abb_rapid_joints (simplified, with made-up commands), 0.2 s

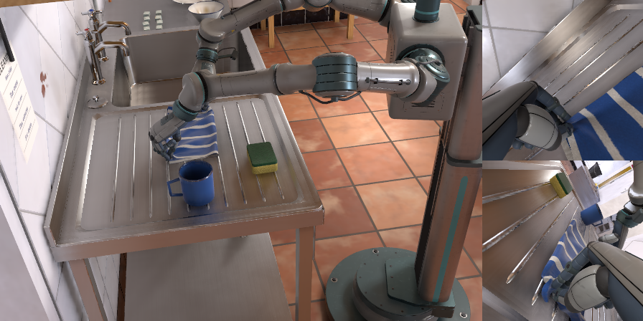R joints 111 -2 33 45 31 -64 -89, 669 69 914, 31 13 -94, -26 96 5, 0, tips 14 40 123, 23 48 119, 8 51 125, -8 28 64, -17 31 56. L joints 119 40 43 71 -72 -54 62, 708 315 913, -1 -1 -100, -96 -28 2, 0, tips 18 -45 122, 23 -58 122, 6 -51 125, -8 -28 67, -17 -30 58. Torso joints 735. Camera 295 1423 1720, 16 -79 -59, -99 -15 -5
T_ROB_R: MoveAbsJ [111.4,-2.2,33.0,44.8,31.2,-64.3,-89.3], v10, fine, tool0;
T_ROB_R: g_MoveTo 0.0;
T_ROB_R: Set_thumb [13.5,39.7,123.4];
T_ROB_R: Set_index [23.4,47.8,118.9];
T_ROB_R: Set_middle [8.4,51.3,124.6];
T_ROB_R: Set_ring [-7.8,28.5,63.6];
T_ROB_R: Set_little [-16.9,30.9,56.1];
T_ROB_L: MoveAbsJ [119.2,39.7,43.4,71.1,-71.9,-53.7,62.1], v10, fine, tool0;
T_ROB_L: g_MoveTo 0.0;
T_ROB_L: Set_thumb [17.8,-45.0,121.6];
T_ROB_L: Set_index [23.2,-58.1,121.6];
T_ROB_L: Set_middle [6.3,-51.3,124.5];
T_ROB_L: Set_ring [-8.0,-27.9,67.3];
T_ROB_L: Set_little [-16.8,-30.0,58.3];
Set_torso [735.5];

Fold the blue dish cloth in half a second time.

T_ROB_R: MoveAbsJ [111.2,-2.2,33.0,44.6,31.2,-64.3,-89.2], v10, fine, tool0;
T_ROB_R: Set_thumb [17.2,61.8,113.4];
T_ROB_R: Set_index [22.0,43.3,117.0];
T_ROB_R: Set_middle [5.4,39.3,118.5];
T_ROB_R: Set_ring [-7.7,28.2,62.6];
T_ROB_R: Set_little [-16.4,30.9,57.5];
T_ROB_L: MoveAbsJ [119.0,39.0,44.7,68.7,-66.9,-57.7,59.5], v50, fine, tool0;
T_ROB_L: g_MoveTo 0.5;
T_ROB_L: Set_thumb [20.4,-75.4,102.7];
T_ROB_L: Set_index [21.3,-46.4,117.4];
T_ROB_L: Set_middle [3.9,-30.9,112.2];
T_ROB_L: Set_ring [-8.1,-28.1,64.2];
T_ROB_L: Set_little [-15.8,-31.0,57.3];
